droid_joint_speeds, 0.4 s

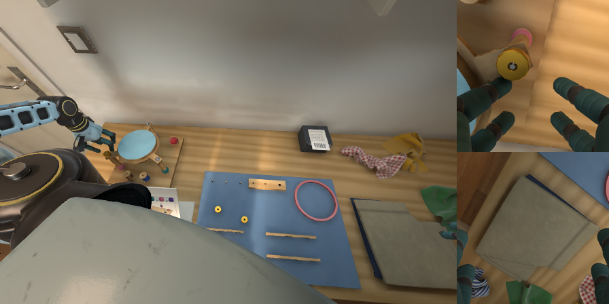R joints 86 94 -88 113 90 -88 -41, 378 -439 283, 0 0 -100, 50 87 0, 112, tips 19 -66 131, 19 66 131, -19 66 131, -19 -66 131. L joints 79 113 -112 88 95 -53 -82, 222 657 138, 7 6 -100, -57 82 1, 36, tips 19 26 131, 19 -26 131, -19 -25 131, -19 25 131. Torso joints 802. Base. Head 29 57. Camera 113 34 709, 47 26 -84, 48 -88 0

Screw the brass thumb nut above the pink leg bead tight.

[0.00, 0.00, 0.00, 0.00, 0.00, 0.00, 0.00, 0.00, 0.000, 0.000, 0.000, 0.000, 0.000, 0.000, 0.000, 0.000, 0.000, 0.000, 0.000, 0.000, 0.00, 0.03, 0.06, 0.01, -0.01, -0.05, -0.01, 0.68, 0.000, 0.000, 0.000, 0.000, 0.002, 0.000, 0.000, 0.000, 0.000, 0.000, 0.000, 0.000, 0.000, 0.000, 0.000, 0.000, 0.00, 0.00]
